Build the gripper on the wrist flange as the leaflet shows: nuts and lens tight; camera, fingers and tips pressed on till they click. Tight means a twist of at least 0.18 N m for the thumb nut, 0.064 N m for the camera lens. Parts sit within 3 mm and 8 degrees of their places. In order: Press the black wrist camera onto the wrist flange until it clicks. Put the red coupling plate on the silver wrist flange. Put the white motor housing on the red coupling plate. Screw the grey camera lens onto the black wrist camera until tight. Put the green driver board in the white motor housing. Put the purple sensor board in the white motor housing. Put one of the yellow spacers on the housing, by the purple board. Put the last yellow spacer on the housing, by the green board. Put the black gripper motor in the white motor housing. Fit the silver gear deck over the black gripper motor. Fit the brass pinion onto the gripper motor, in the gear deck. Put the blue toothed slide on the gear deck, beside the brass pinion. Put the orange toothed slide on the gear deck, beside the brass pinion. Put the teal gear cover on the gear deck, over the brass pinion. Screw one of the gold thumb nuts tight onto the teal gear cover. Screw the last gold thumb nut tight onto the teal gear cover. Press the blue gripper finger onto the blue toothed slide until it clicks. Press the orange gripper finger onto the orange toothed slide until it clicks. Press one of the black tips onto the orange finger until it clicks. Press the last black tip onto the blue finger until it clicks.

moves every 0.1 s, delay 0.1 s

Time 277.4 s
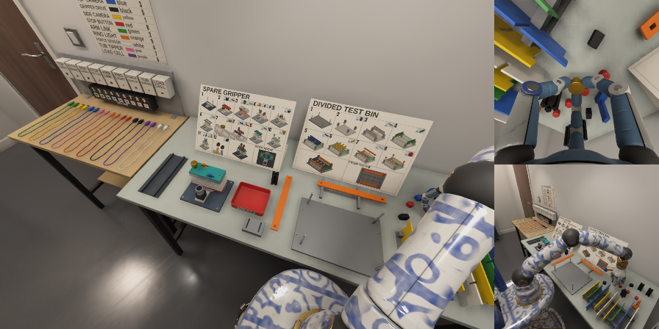C548 R658653333500600500513500599021t500481645i516509645m484509646e591564293

R500483500m511492494
R499468500
R497456500500498500500
R492454502500496501500
R477465504500492501500
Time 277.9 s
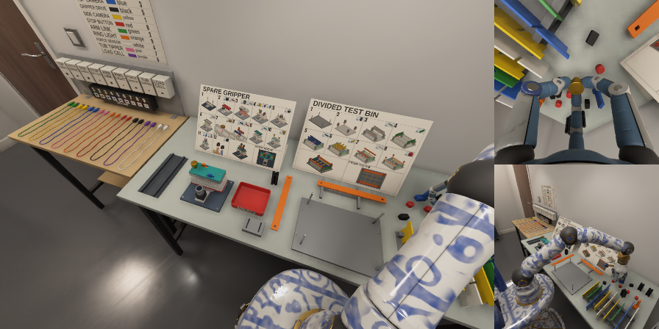C548 R657641333501600500512499599021t500481645i516509645m484509646e589561291

R461479507499489500500
R452490509499485500500
R449497509499481500500e468478493
R449499509500477501500e470480491
R448499509500475501500
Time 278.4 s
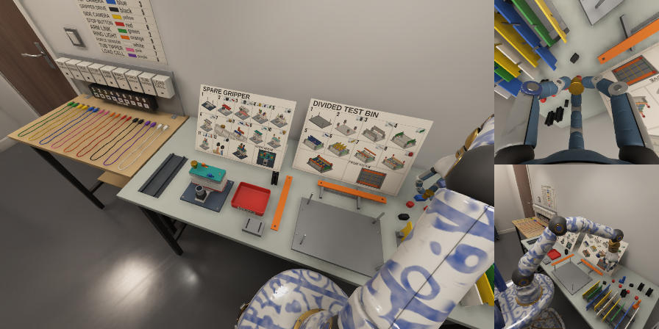C548 R637630337501600500488500599021t500481645i515509645m484509646e575548286

R449499509499473501500
R449500509499473500500
R449500509500473501500
R449499509500473501500
R449499509499473501500
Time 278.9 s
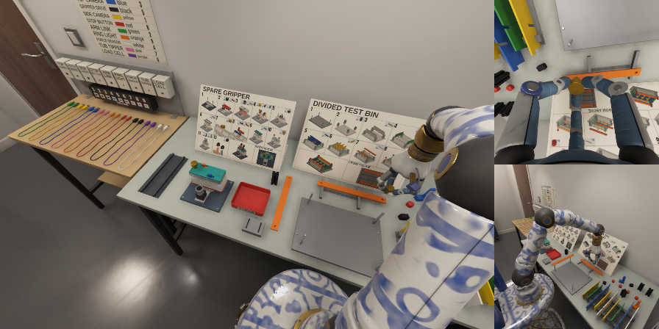C548 R609630342501600501442500581021t500481645i515509645m484509646e562540280

R449500509499473500500
R449500509500473500500t500508497i492494496m509493495
R449499509500473501500i491493495m510492494
R449499509499473501500t500509496
R449499510499473500500t500508496i492495496m509493495
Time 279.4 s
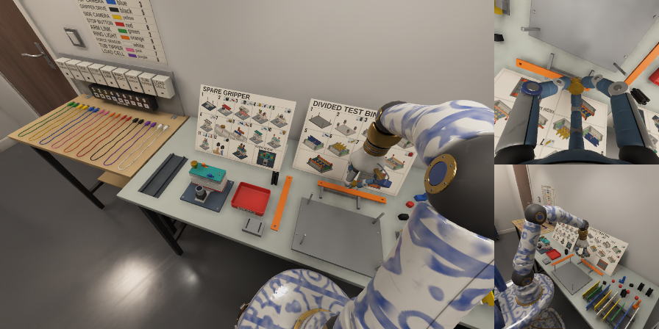C548 R581630347501600500409500542021t500481646i516508645m484508645e554537275

R449500510500473500500t500506498i495497498m506495498
R449500509500473501500
R449500509500473501500t500507497i494496497m507495496
R449499509500473501500t500506497i495496497m507495496
R448499509500473500500t500508497i493495497m508494496
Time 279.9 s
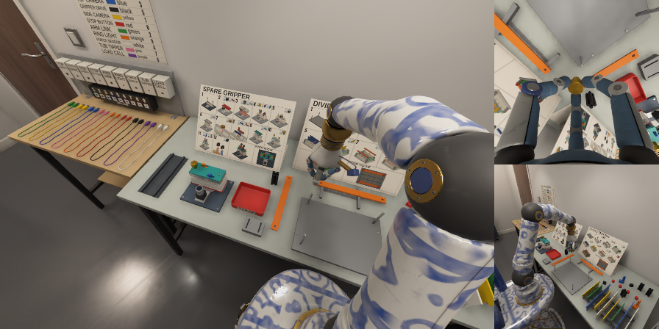C548 R553630352501600500400501492021t500481646i516508645m484508646e548537276

R449499509500473500500t500509496i492495496m509493495
R448500509499473501500
R449500509499473501500t500507497i493495497m508494496
R450500509500473500500t500508496i492494496m509493495
R450499509501473500500t500509496i491494495m511493494
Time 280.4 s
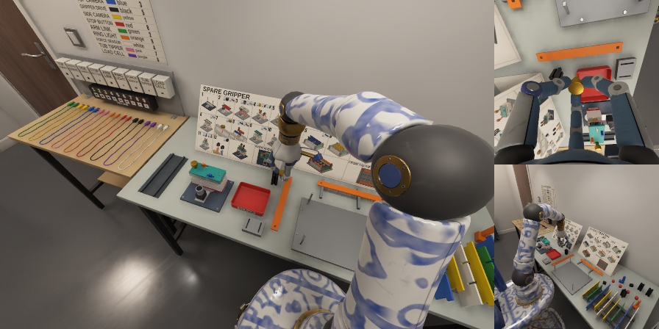C548 R525630357501600499418500443021t500481646i516508645m484508646e543539283

R449499509500475501500
R449500509500477501500
R449500509500480501500
R449500509500484500500e476516518
R449500509501488500500e473518518
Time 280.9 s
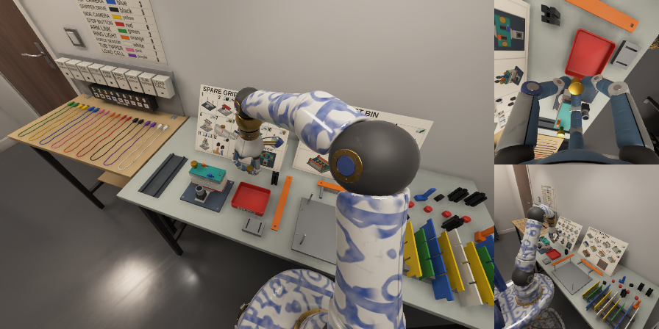C548 R497630362501600499452500412021t500481645i515508645m484508646e535546294

R449501509501491501500
R459506507501495501500
R469510505
R483508503
hold
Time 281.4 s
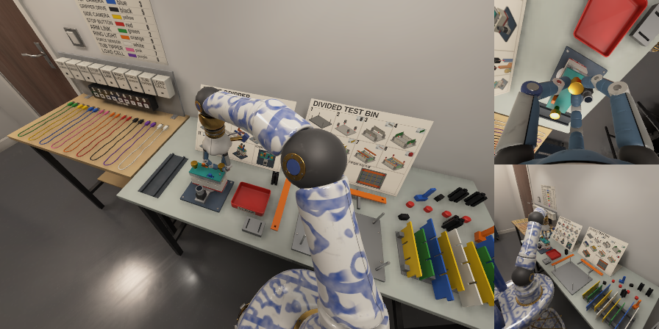C548 R473632366501600500465500406021t500481645i515508645m484508646e522556302

hold
hold
hold
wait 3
Rm510492495
R501499500
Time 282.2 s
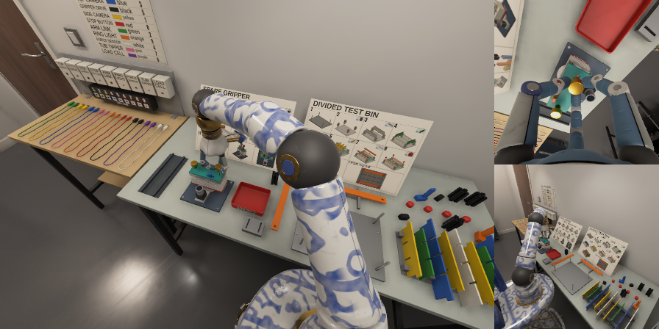C548 R472633366501600500465500406021t500481645i515508645m484508646e521557303

hold
hold
hold
R501501498499500501500
R501503496499500502500
R501503497499500502500
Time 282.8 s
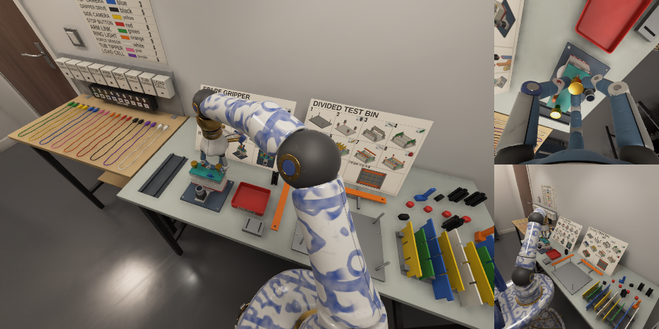C548 R472633366500600500465500406021t500481645i515508645m484508646e522557303

R500503499
R500503500
R500503500
R500504500
R500505500
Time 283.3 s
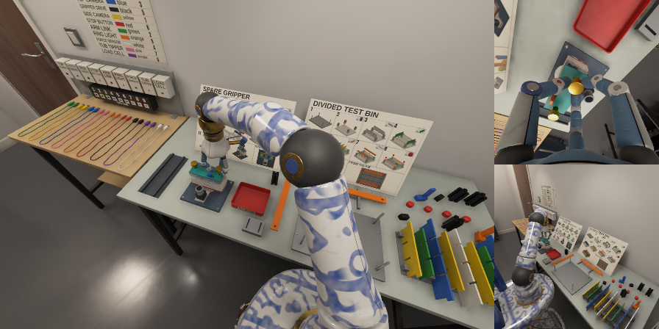C548 R472635365498600499465498406021t500481645i515508645m484508646e523557303

hold
hold
hold
R500501500
R500502500500503500500t500510496i492493496m511493494
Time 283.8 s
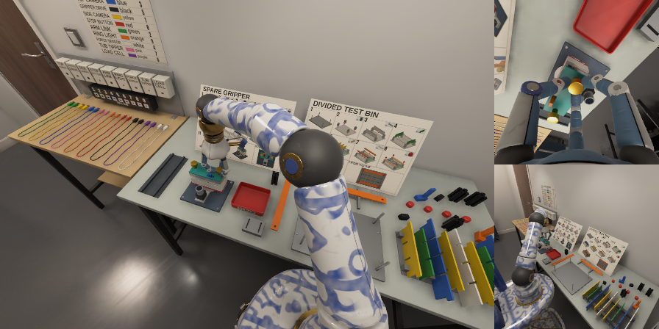C548 R472637365498600499465498407021t500481645i515508645m483508646e522557303

R500502499501522500500
R500501499501542500500
R500501499500552500500
R500501500500554500500
R500500500500554500500
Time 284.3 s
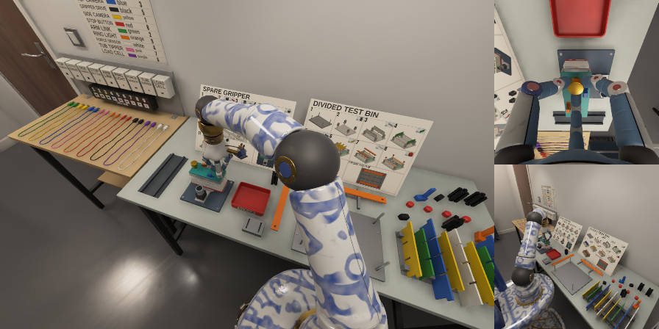C548 R472637365498600500417499445021t500481646i516507645m484508646e520556301

R500500500501554501500
R500501499501554500500
R500501499500554500500
R500500500500554500500
R500500500501553500500i491495496m510491494
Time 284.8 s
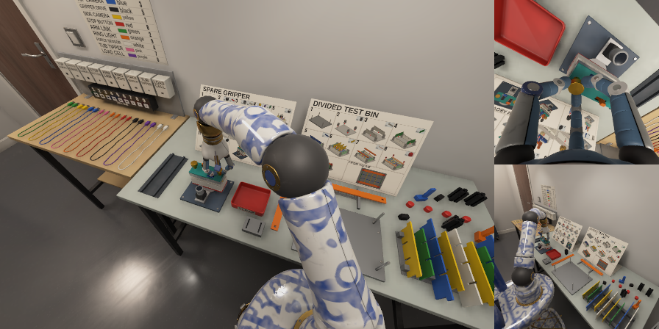C548 R472637366500600501409499542021t500482646i516508645m484509646e515555298

R500501500501553500500
R501500500501554501500e487501494
R501500500501554501500
R501500499500553500500
R501500500500553500500
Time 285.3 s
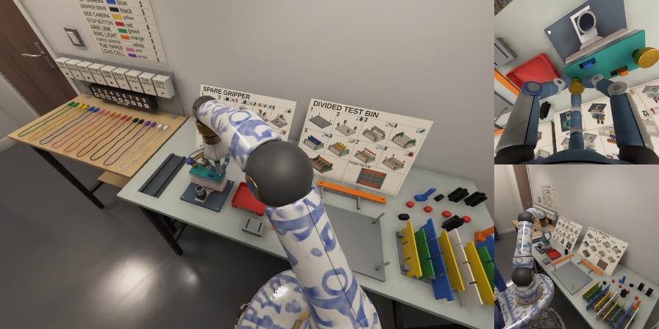C548 R472637366501600501488499599021t500482645i516509646m484509646e509556295

R500500500501554500500
R501500499501554500500
R501501499500553500500
R501501499500553500500
R501500499500554500500
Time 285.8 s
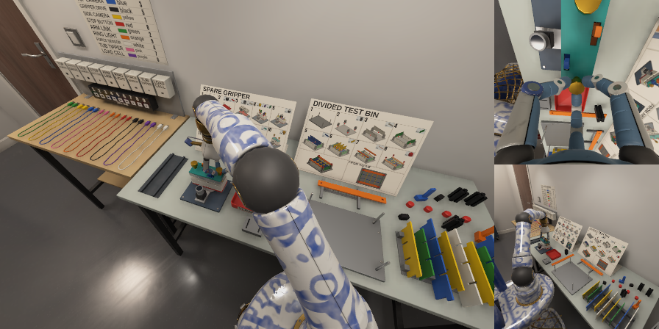C548 R472637366502600499577499564021t500482645i516508646m484509646e504557294

R501500499500554499500
R501501499501553499500
R501501498501553500500
R501500498500554500500
R500500498500554500500e489505495
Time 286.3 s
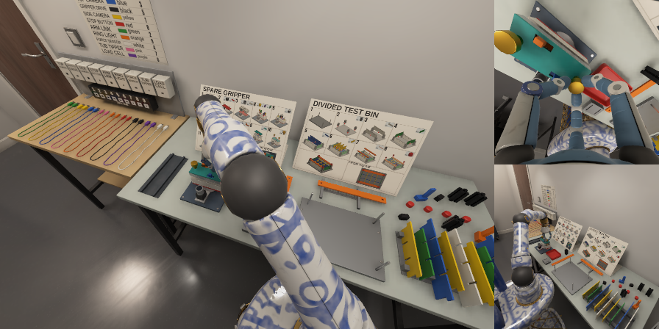C548 R472637366501600498595499468021t500481646i517507646m485508646e500559292

R500501498500550500500i489496495m508491495
R500501498500531500500
hold
hold
R500500499
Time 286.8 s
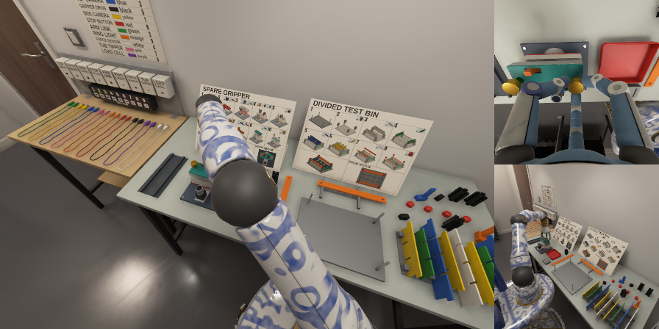C548 R472637366499600498561499421021t500481646i516508646m485508646e496560290

hold
Rt500508496i492497496m506493496
R500501499500500500500t500503499i497499499m502498499
Rt500499500i501500500m499500500
Rt500499500i501501500m499501500
Rt500498500i501501500m498501500
R500500499i501501500
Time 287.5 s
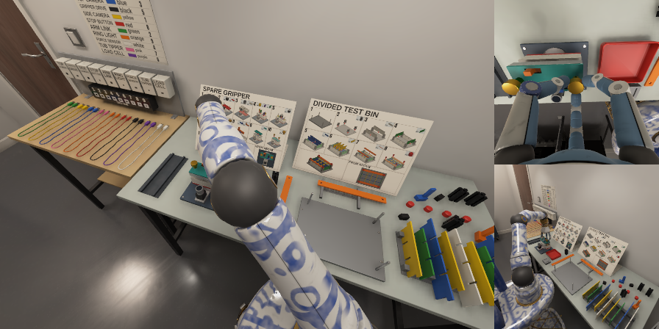C548 R472637366499600498561499421024t500479646i518508646m483509646e496560290

R501500499500496500500
R501499500500478500500
R500499501500459500500
R500500501500450500500
R500500500500448500500i501501500m499501500
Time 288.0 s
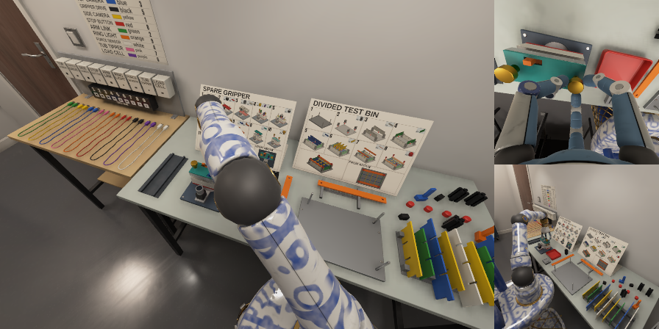C548 R472637365500600498583499444027t500477646i519509646m482509646e498560291

R500499500500448500500
R500499500500448500500m499501500
R500499500500448501500i500501500m499501500
R500499500500448501500t500499500i501501500
R500499501500449501500m499501500
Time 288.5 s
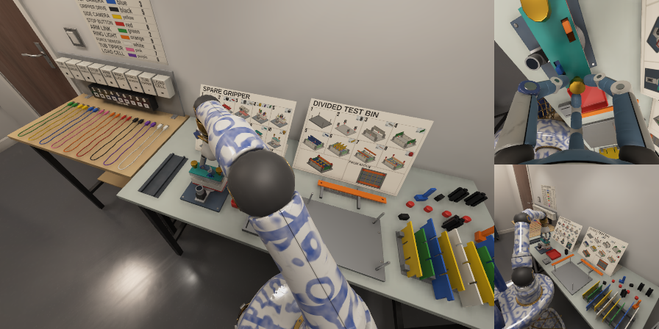C548 R472637365501600499592500538029t500477646i520510646m481510646e503557293

R500500500499448500500
R500500500499448500500i500501501
R500500500500448500500e506498503
R501500500500448500500
R501500500499449500500
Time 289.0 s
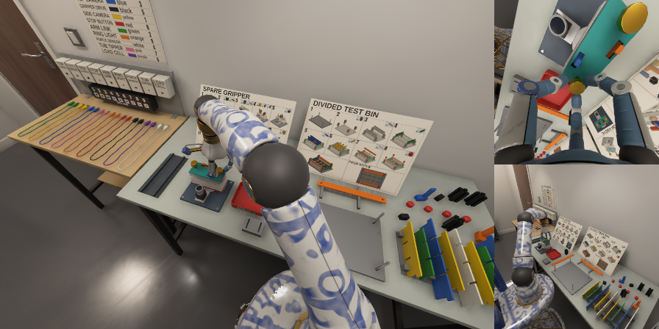C548 R472637366500600500519500598031t500477646i521512647m480511646e508556295

R501500501499449500500
R500500501500448500500
R500499500500448500500
R500499500499448499500
R500500500499449499500
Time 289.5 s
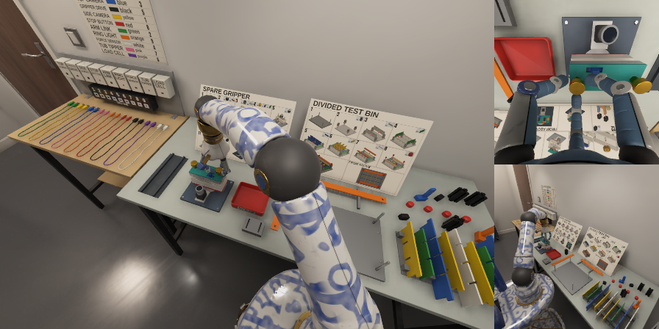C548 R472637366500600500429500571031t500477646i520512647m480511646e513556297

R500500500499448500500
R501500500499448500500
R500500500500449500500
R500500500500449500500
R500499499499448500500
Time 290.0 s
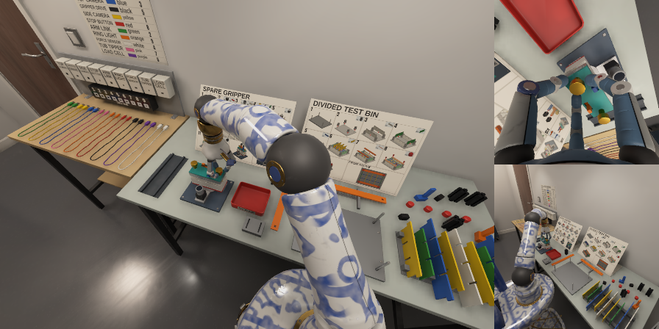C548 R472637366500600500402500481031t500477646i520512647m480511646e517556301

R500500500499448500500
R500500500500448500500e505501504
R500500500500448500500
R500500500500452500500
R501500500500471500500
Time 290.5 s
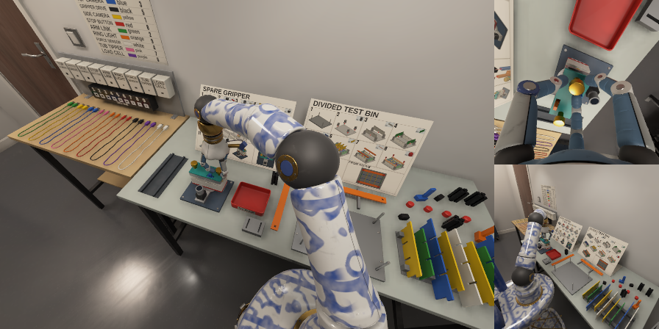C548 R472637366500600500462500408031t500477646i520512647m480511646e521557303

R501500500500490500500
R500499500
hold
Rt500502501i497498500m501499501
R500500500500500500500t500504501i495497500m503498501
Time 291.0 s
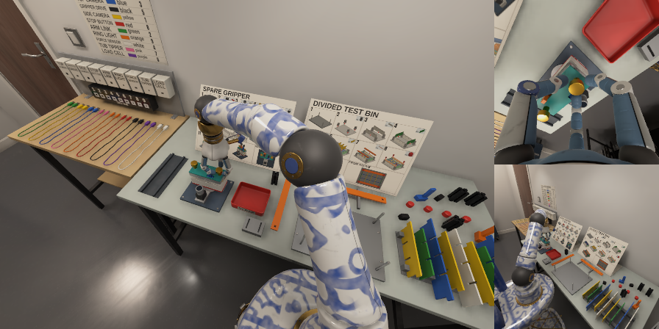C548 R472637366500600500487500401031t500477646i520512647m480511646e523558304

Rt500504500m504498500
Rt500506500i495497500m505497500
Rt500502499i497498498m503499498
Rt500505498i493496496m507496497
Rt500508496i489494494m511494494
Rt500508496i489494494m511494494
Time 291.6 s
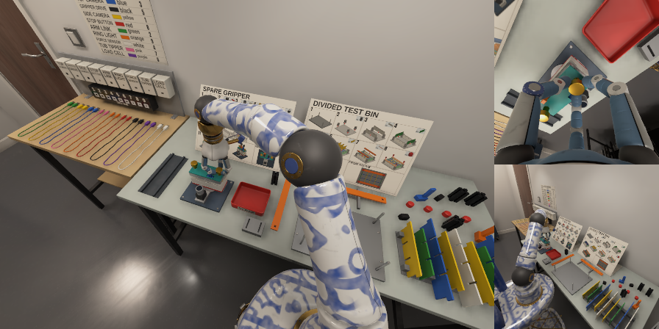C548 R472637366500600500487500401022t500481647i516509647m483510647e523558304

R501499500500504500500
R501499500500522500500
R500499500500541500500
R500499499501550500500
R500499499501552500500
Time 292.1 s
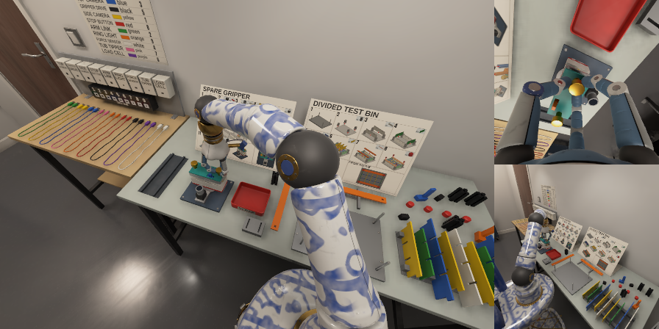C548 R472638366500600499448500415021t500482646i516509646m484510646e521558303

R500499500500552500500
R500499500500552500500
R500499500501552500500
R501499500501551500500
R501499500501552500500
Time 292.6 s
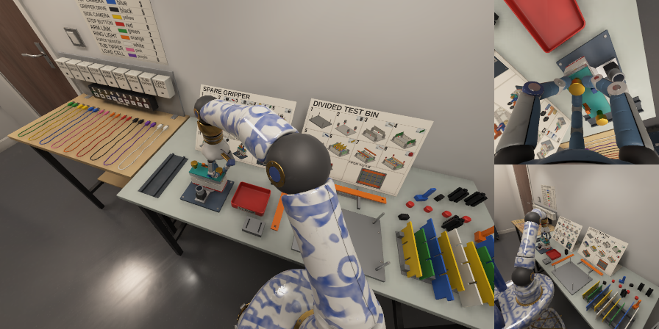C548 R472638366500600500400500496021t500482646i516508646m484510646e517556300

R500499500501552500500i488496495m509492495
R500499500501552501500
R501499500501552501500
R501499500500552500500
R501499500500551500500e488501494
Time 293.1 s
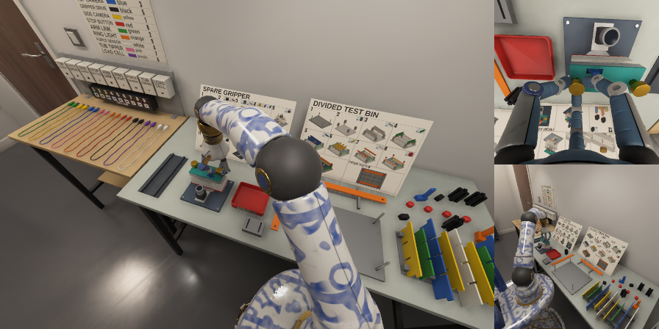C548 R472638366500600500441500581021t500482646i516509646m484510646e513556297

R501499500501552500500
R501498500501552500500
R501499500500552500500
R501499500500552500500
R501499499501552500500
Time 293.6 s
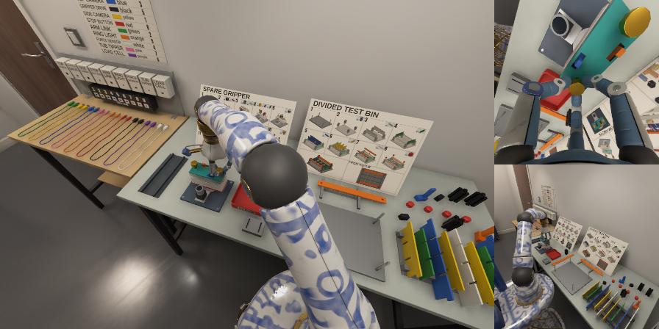C548 R472638366500600499534501594021t500482646i516509646m484509646e507556295

R501499499501552500500
R501499499500551500500
R501499499500552500500
R501499499500552499500
R501499498500551499500
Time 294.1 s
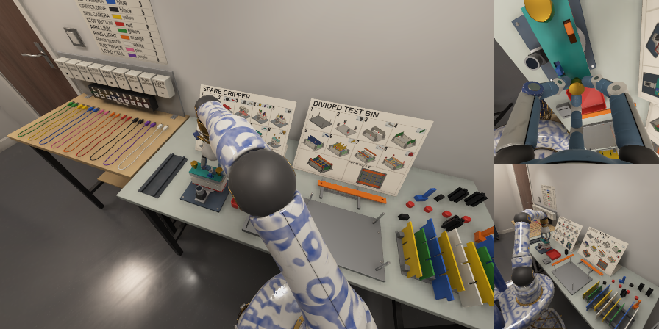C548 R472638366500600500597500524021t500482646i516509646m484509646e503557292

R501499498501551500500
R501499498501552500500
R500499498500552500500
R500499498500548500500e488506495
R500499498500530500500
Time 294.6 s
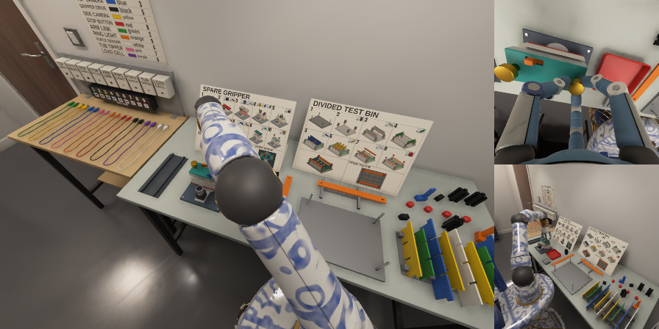C548 R472638366500600500575500434021t500481646i516508646m484509646e498559290

R500499499500511500500
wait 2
Rt500506497i491498496m507496496
Rt500502499i497499499m502499499
Rt500499500i501500500m499500500
Rt500499500i501501500m499501500
Rt500498500i501501500m498501500
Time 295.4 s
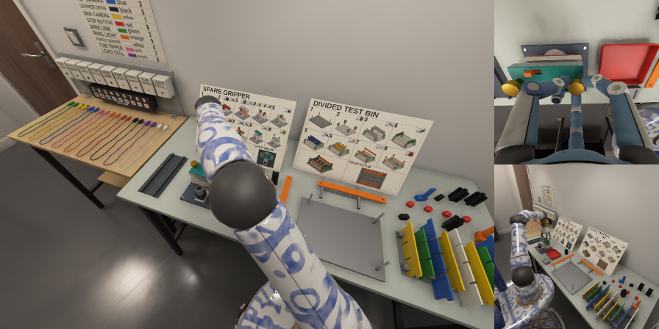C548 R472638366500600500562500421024t500480646i517508647m482509646e496560289

R500499499t500498500i501501500m498501500
Ri502501500
hold
R500500500500497500500i502502500
R500500500499478500500m499501500
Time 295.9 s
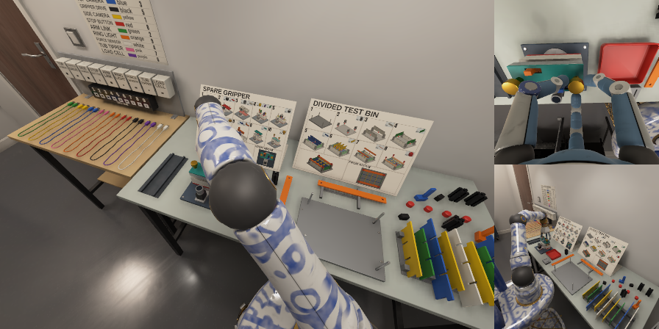C548 R472637366500600500562500422028t500477646i519510647m481510646e496560289

R501500500499459500500t500499500
R501500501500450500500
R500499500500448500500
R501499500500448500500m500501500
R501500501500449500500
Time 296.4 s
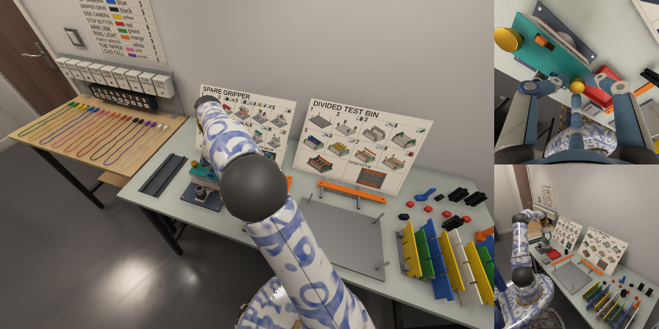C548 R472637366500600500600500490031t500477646i520511647m480511646e500558291

R500500501499448500500
R500499500499448500500
R500499500500449500500
R500500500500449500500
R500500500499448500500
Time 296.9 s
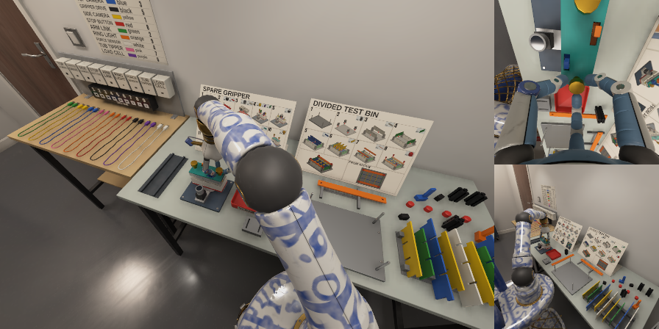C548 R472637366500600500564500577031t500477646i521511647m480512646e505557293

R501500500499448500500
R501499500500448500500
R500499500500449500500
R500500500499449500500e505500504
R500500500499448499500
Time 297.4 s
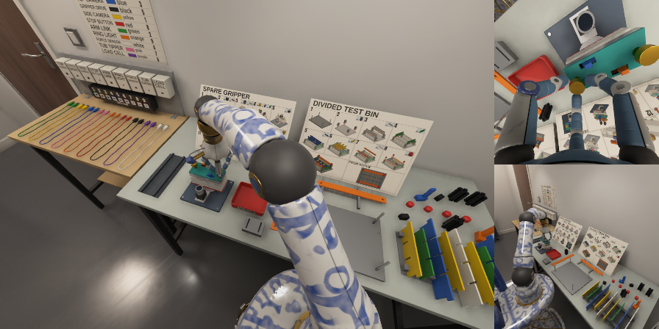C548 R472637366500600500471500596031t500477646i520511647m480512646e510556296

R500500500499448499500
R500500500499448500500
R501500501499448500500
R501500500500449500500
R500500500500449500500
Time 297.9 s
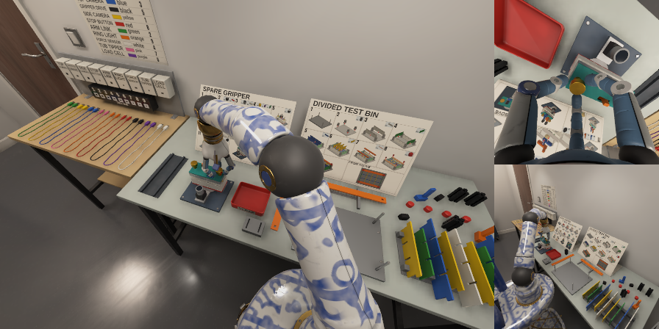C548 R472638366501600500402501520031t500477646i521511647m480512646e515556299

R500499500499448500500
R500500500499448500500
R500500500499448500500
R500500500500448500500
R500500500500449500500
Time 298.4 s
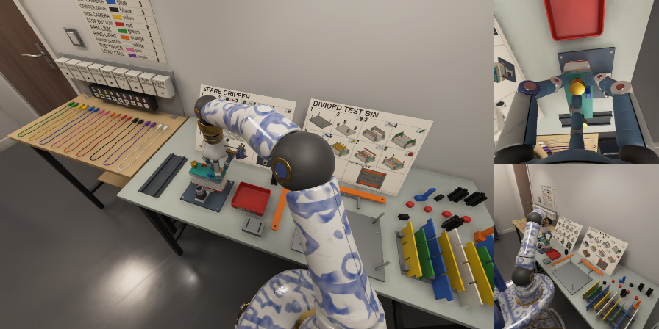C548 R472638366500600499422500437031t500477646i521511647m480512646e519557302

R501500499499448500500
R501500500499452499500
R500499501500470500500
hold
R500500499500498500500
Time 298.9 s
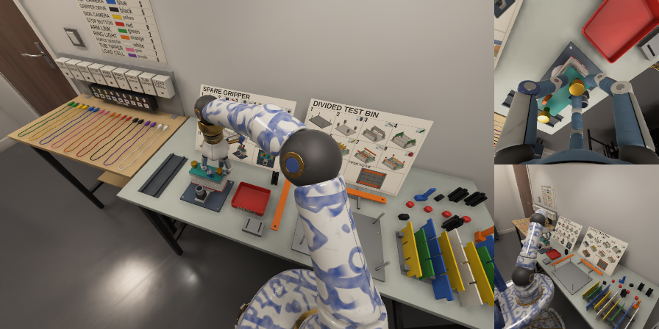C548 R472638366500600499487499401031t500477646i521511647m480512646e523558305

R500500499500500500500
Rt500502500i497499499m502499500
Rt500505500i495497499m504498500
Ri495498500
Rt500505500i496498500m504498500
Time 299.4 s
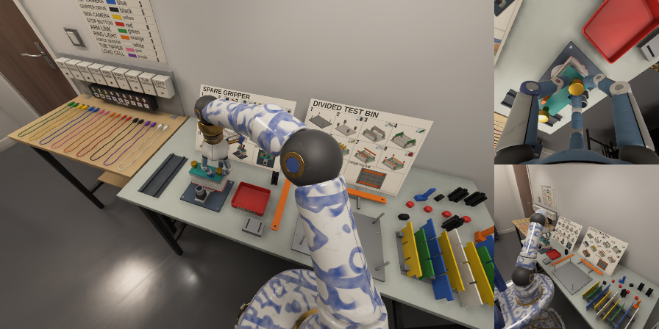C548 R472638366500600499487499401025t500480646i517510646m482511646e523558305

Rt500501500i499500500m501499500
Rt500504498i495497497m505496497
R500500500500503500500t500506497i493496496m508495496
R500500500500522500500
R500500500501541500500
R500500500501550500500i492496496m508494496
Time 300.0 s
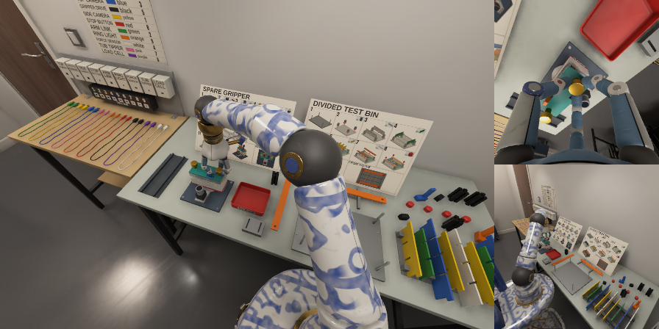C548 R472638366500600499473499404022t500482646i516509646m483511646e522558304

R500499500501552500500t500506497i491496496
R500499500500552500500t500507497i490496495m509493495
R501500500500552500500e489498493
R501499500501552500500
R500499500501552500500
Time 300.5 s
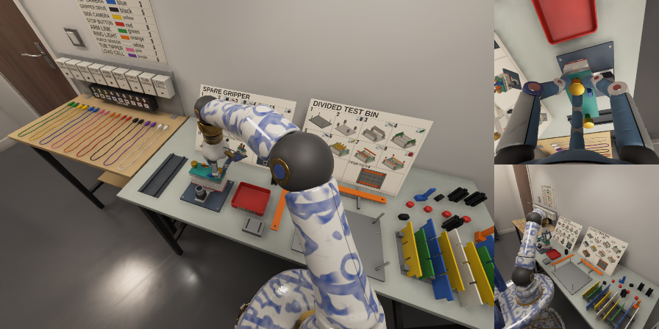C548 R472638366500600499406500467021t500482646i516509646m484511646e517557301

R500499501501552500500
R500499500501551500500
R501499500501552501500
R501499500501552501500
R501499500500552500500
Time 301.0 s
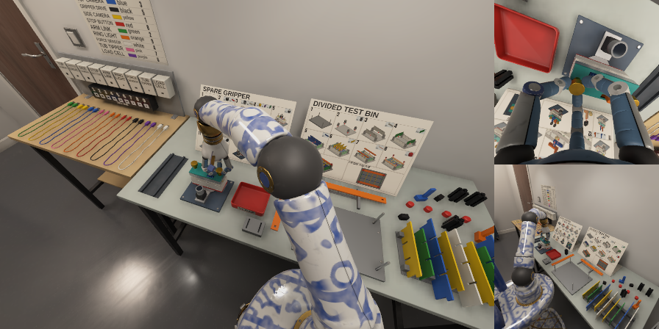C548 R472638366500600500426500568021t500482646i516508646m484511646e512556297

R501499500500552500500m508492496
R501499500501552500500
R501499500501552500500i489497496
R501499500501551500500
R501499500501551500500
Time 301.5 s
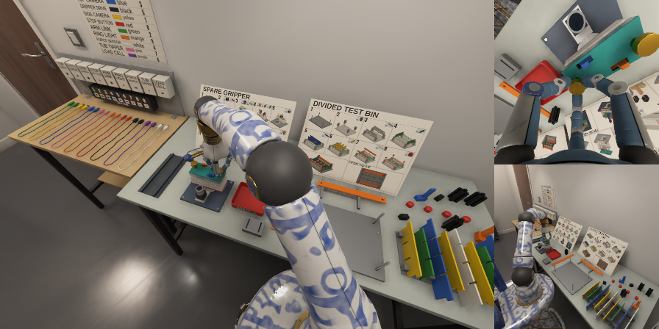C548 R472638366500600500515500599021t500482646i516508646m484510646e508556295

R501499500500552500500
R501499500500552500500e488503494
R501500499501552500500
R501500499501551500500
R501499499500552500500
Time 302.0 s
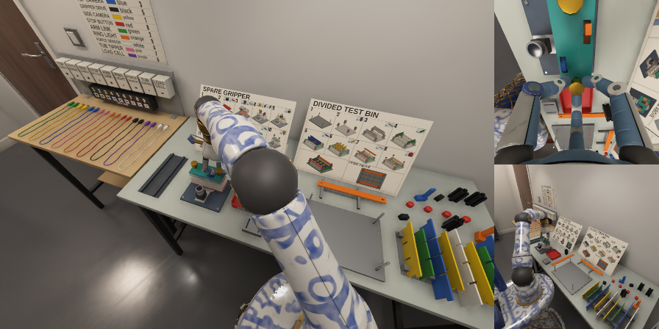C548 R472638366500600500591500542021t500482646i516508646m484510646e502558292

R501499499500552500500
R501500499501552500500
R500500499501552500500
R500499499500552500500
R500499499500548500500
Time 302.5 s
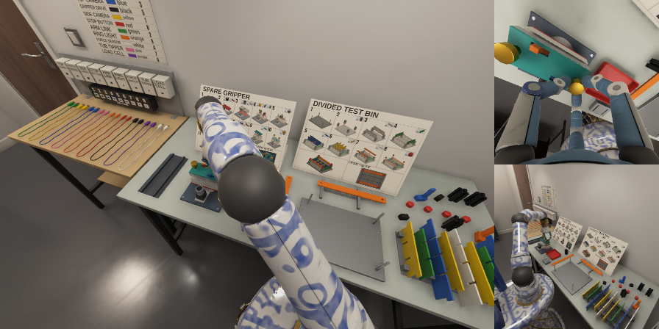C548 R472638366500600500590500457021t500481646i516508646m484509646e499559290

R500500499500530499500
hold
R500499499500501500500
hold
Rt500506497i492498496m506495496
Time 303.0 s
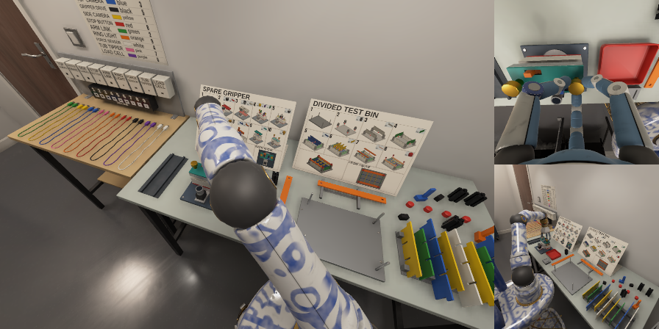C548 R472638366500600500561500421021t500481646i516509646m484509646e496560289

Rt500502499i497499499m502498499
Rt500499500i501500500m499500500
Rt500499500i501501500m499501500
Rt500498500i501501500m498501500
Rt500498500i501502500m498501500
Rt500498500i502502500m498501500
Ri501501500
R500500500500497500500i502501500m499501500
